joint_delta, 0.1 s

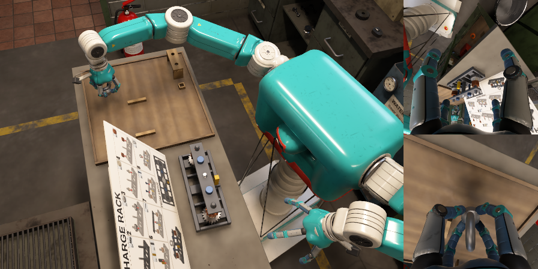R joints 91 74 -78 56 -80 95 -48, 553 -526 68, 0 0 -100, -65 -76 0, 26, tips 0 -22 121, 21 0 121, 0 18 120, -19 0 120. L joints 142 94 -106 129 -51 69 129, 351 230 188, 18 -36 -92, 33 90 -28, 126, tips 0 73 123, 73 0 123, 0 -73 123, -73 0 123. Torso joints 305. Camera 699 290 1005, -31 -43 -85, -85 53 3

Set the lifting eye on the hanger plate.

R516529513577510523463485t500512494i481498490m501485493r516498491
